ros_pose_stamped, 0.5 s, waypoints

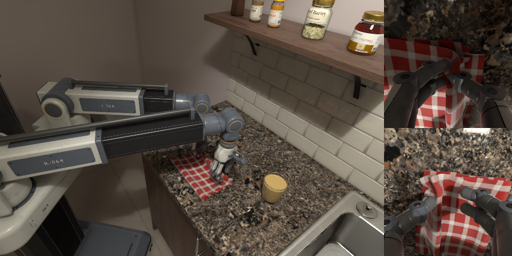R 663 130 65, -1 -1 -100, -60 -80 2, 31, tips 0 -24 145, 12 23 146, -12 24 146. L 550 256 35, -1 -1 -100, 74 67 -1, 0, tips 0 7 147, 12 -6 148, -12 -6 147. Camera 646 -485 744, -14 78 -61, 98 19 2
right_pose: {position: {x: 0.6628, y: 0.1298, z: 0.0648}, orientation: {x: 0.948, y: -0.317, z: -0.003, w: 0.008}}
right_gripper: {position: 0.0306}
right_thumb: {thumb_x: 0.0000, thumb_y: -0.0243, thumb_z: 0.1453}
right_index: {index_x: 0.0115, index_y: 0.0234, index_z: 0.1464}
right_middle: {middle_x: -0.0115, middle_y: 0.0235, middle_z: 0.1463}
left_pose: {position: {x: 0.5496, y: 0.2563, z: 0.0351}, orientation: {x: -0.408, y: -0.913, z: 0.005, w: 0.001}}
left_gripper: {position: 0.0000}
left_thumb: {thumb_x: 0.0000, thumb_y: 0.0065, thumb_z: 0.1467}
left_index: {index_x: 0.0115, index_y: -0.0056, index_z: 0.1482}
left_middle: {middle_x: -0.0115, middle_y: -0.0059, middle_z: 0.1469}

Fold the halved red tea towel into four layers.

right_pose: {position: {x: 0.6626, y: 0.1298, z: 0.0648}, orientation: {x: 0.948, y: -0.317, z: -0.003, w: 0.008}}
right_gripper: {position: 0.0302}
right_thumb: {thumb_x: 0.0000, thumb_y: -0.0238, thumb_z: 0.1460}
right_index: {index_x: 0.0115, index_y: 0.0233, index_z: 0.1464}
right_middle: {middle_x: -0.0115, middle_y: 0.0234, middle_z: 0.1463}
left_pose: {position: {x: 0.5618, y: 0.2663, z: 0.0503}, orientation: {x: -0.408, y: -0.913, z: 0.006, w: 0.002}}
left_gripper: {position: 0.0005}
left_thumb: {thumb_x: 0.0000, thumb_y: -0.0072, thumb_z: 0.1405}
left_index: {index_x: 0.0115, index_y: 0.0074, index_z: 0.1423}
left_middle: {middle_x: -0.0115, middle_y: 0.0027, middle_z: 0.1430}
